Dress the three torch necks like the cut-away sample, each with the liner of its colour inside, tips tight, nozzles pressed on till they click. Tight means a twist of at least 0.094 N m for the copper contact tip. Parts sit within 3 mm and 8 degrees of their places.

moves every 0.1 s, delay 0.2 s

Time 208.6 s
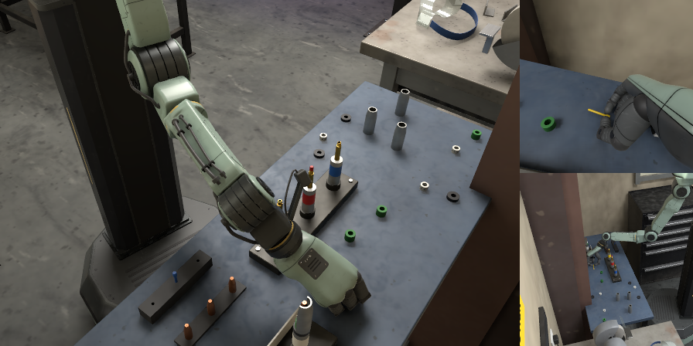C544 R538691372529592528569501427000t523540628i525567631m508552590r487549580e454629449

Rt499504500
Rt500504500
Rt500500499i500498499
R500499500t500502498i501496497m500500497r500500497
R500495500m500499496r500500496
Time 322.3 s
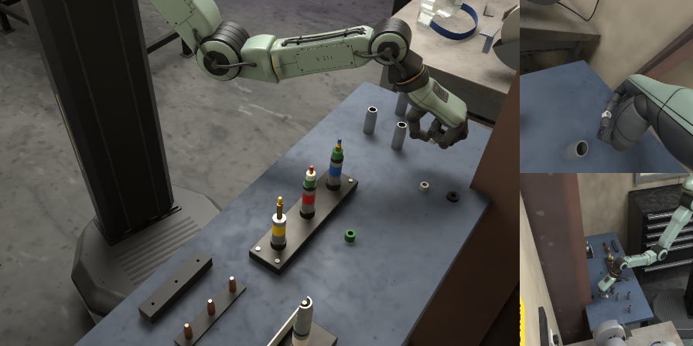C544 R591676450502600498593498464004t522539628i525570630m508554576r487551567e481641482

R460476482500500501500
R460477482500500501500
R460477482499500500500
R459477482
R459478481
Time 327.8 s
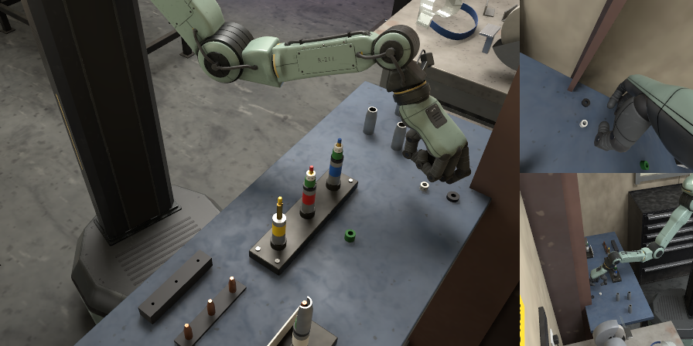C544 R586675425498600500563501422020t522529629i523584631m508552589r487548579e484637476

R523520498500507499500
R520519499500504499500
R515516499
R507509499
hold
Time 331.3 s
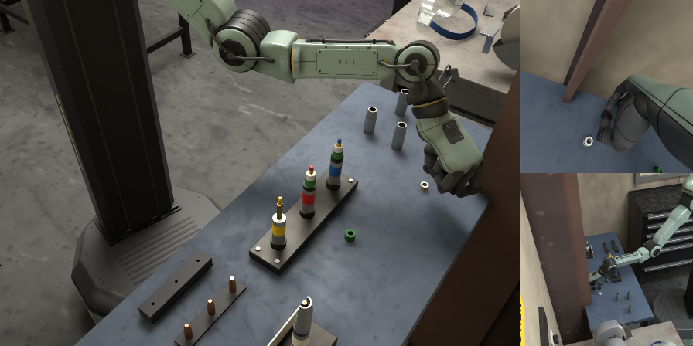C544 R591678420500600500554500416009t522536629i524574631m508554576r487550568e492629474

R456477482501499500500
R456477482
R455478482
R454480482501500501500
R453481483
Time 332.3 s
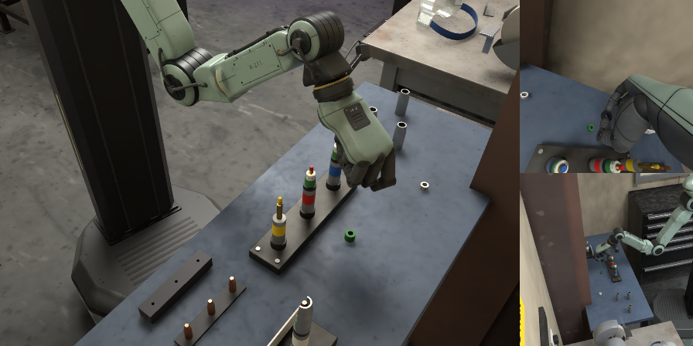C544 R543655402502600502555501417009t522536629i524574631m508554576r487552568e466646468

R451490479
R452494479
R458500483501499501500
R468506489
R481506494
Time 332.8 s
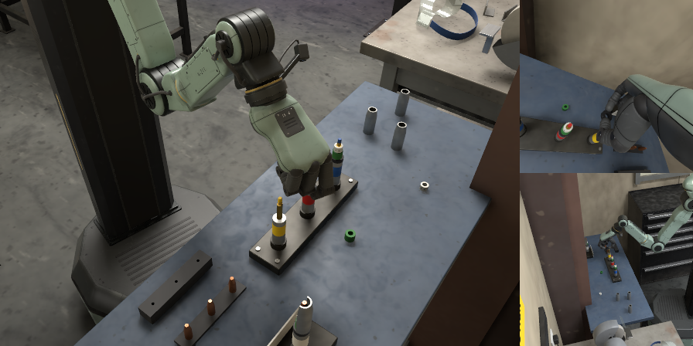C544 R516650392502600503556502417009t522536629i524574631m508554576r487552568e454649463

R493503498
hold
R500501500
Rt502505499i501494497
R500502501499501501500
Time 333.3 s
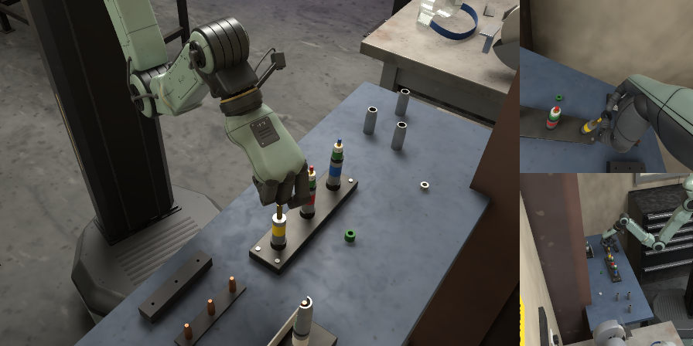C544 R510652390502600504556502417009t522536629i524574631m508554576r487552568e449650463

R501504503497501502500
R502507504496500502500
R501509502
R500510501
R500509500
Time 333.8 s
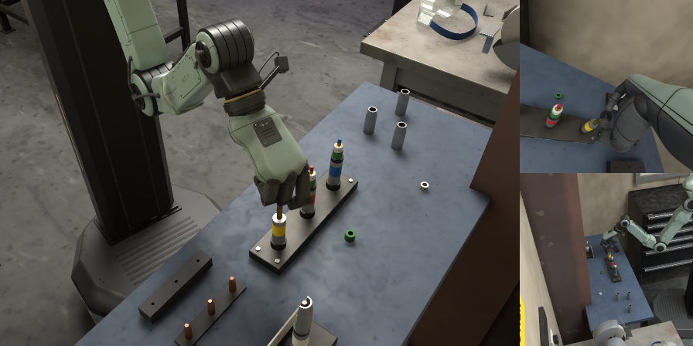C544 R510654391499600500556500417009t523536629i524573630m508554576r487552568e449651465

R501507500t500506497i501494497
R501505499
R501503500
R501502502
R501503503
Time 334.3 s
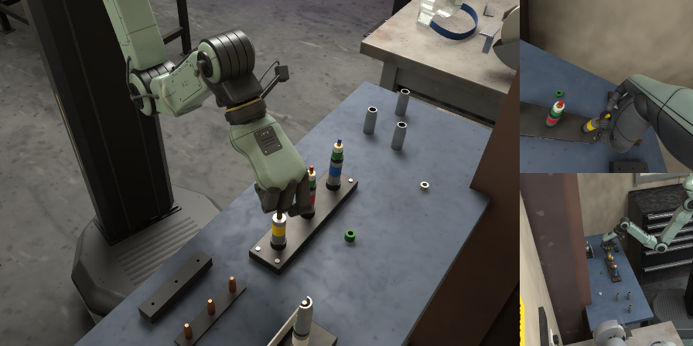C544 R510658390499600500556500417009t523536629i524573630m508554576r487552568e447652467

R500503502
R499503502
R499503500
R500503499
R501504499
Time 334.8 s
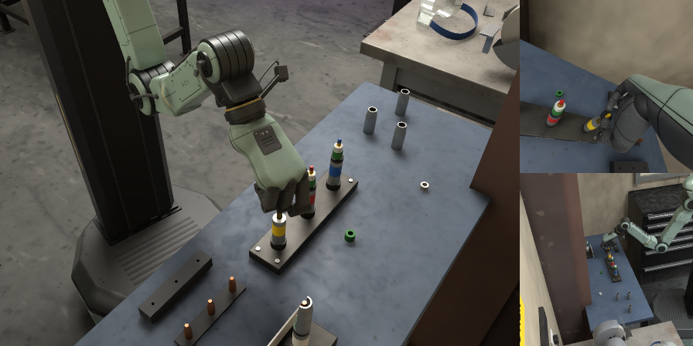C544 R510658391500600500556500417009t522536628i524574630m508554576r487552568e447652468

R502504500
R501504501
R501505502
hold
hold
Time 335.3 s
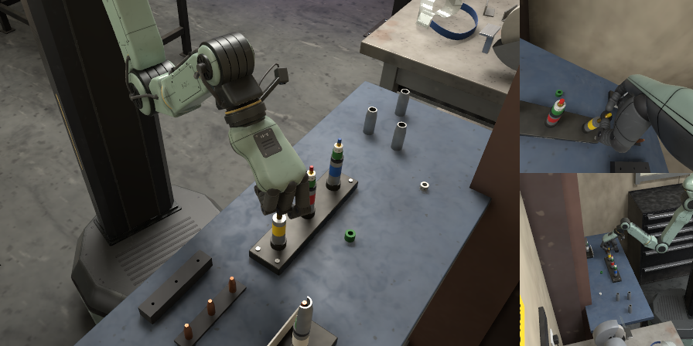C544 R510659390500600500556500417009t522536629i524574630m508554576r487552568e447653468

hold
R501512501
R501520501t501504499i501495498
R501522501t500501500i500498499
R500515501t500499500i500500499
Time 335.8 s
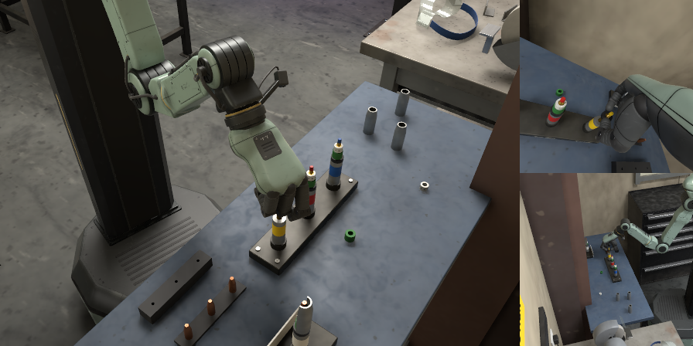C544 R510662391499600500556500417009t522537628i524574630m508554576r487552568e446653469

R500510502i500501500
Rt500498500i500501500
Rt500498500i500501500
R500497501t500496500i500504500
R500484500t500494501i499509500m500500503r500498503
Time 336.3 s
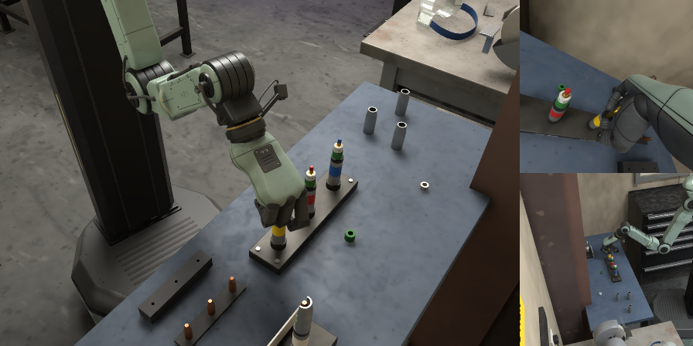C544 R510667391500600500556500417011t522535628i524575630m508555575r487552568e444654471

R502468500t500496500m500498509r500499506
R504456500500502500500t500498500i499504500m500500508r500499506
R508452502501504500500t500501500i499499500m500499511r500498509
R521459504500508501500t500504499i500496499m500499505r500498505
R534473506500511501500t500501500i500499500m500499505r500498505
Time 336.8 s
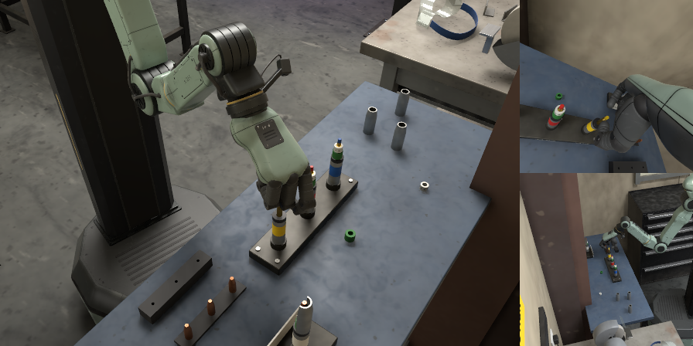C544 R511653391500600500554500416020t522530628i523584630m508554584r487551574e448652467

R542498509500512500500t500501500m500500501
R543521510500512500500t500499501i500501501
R538536508500512500500
R532544506500512500500
R527549505499512500500
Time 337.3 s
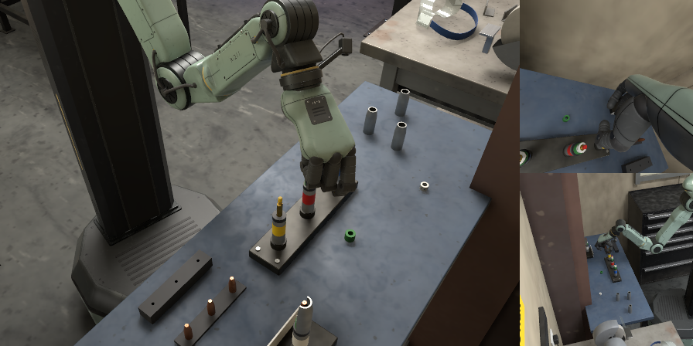C544 R530650395499600501535501406017t522531629i523582630m508553589r487548580e463645464

R522550504499512499500
R516550504499511499500
R511548504499510499500
R505540503499507500500
R501530501500503500500
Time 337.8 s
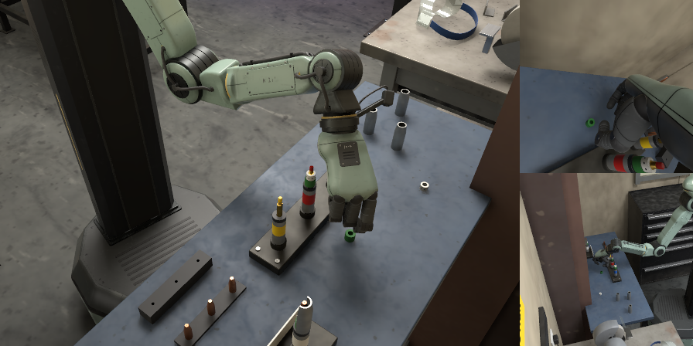C544 R543676398499600501514501401017t522531629i523582630m508553589r487548580e466646471

R499516500
R499505500
hold
R500500500
R500501500
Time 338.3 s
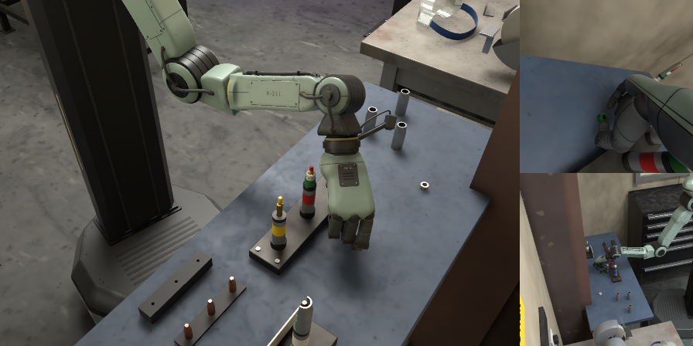C544 R544686398499600501509501400017t522531629i523582630m508553589r487548580e466647472

R501504500
R501508500
R500510500
R500511500t500502500i500498500
R500507500t500505500i500495500
R500503500
